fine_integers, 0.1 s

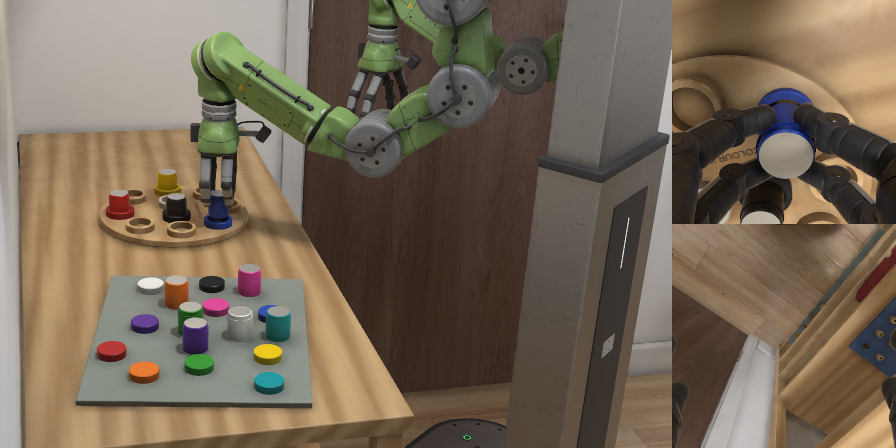R 410 -97 140, 0 0 -100, 0 100 0, 126, tips 18 -74 147, 18 74 147, -18 74 147, -18 -74 147. L 455 325 65, 0 0 -100, -57 82 0, 10, tips 20 13 146, 18 -13 145, -18 -13 146, -18 15 146. Base. Camera -798 1706 802, 54 -75 -39, -80 -60 5
40968,-9727,14007,0,-31401,4,12610,1842,-7383,14668,1842,7364,14674,-1842,7364,14674,-1842,-7364,14674,45491,32506,6548,9451,-29904,12,978,1997,1301,14551,1842,-1277,14523,-1842,-1298,14559,-1842,1511,14554,0,0,0

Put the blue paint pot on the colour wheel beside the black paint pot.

40974,-9718,14007,-1,-31412,-4,12610,1842,-7381,14668,1842,7362,14675,-1842,7362,14674,-1842,-7362,14675,45522,32468,6269,9451,-29905,8,0,1813,256,14111,1842,319,13820,-1842,303,13860,-1842,-99,13854,2,6,-2
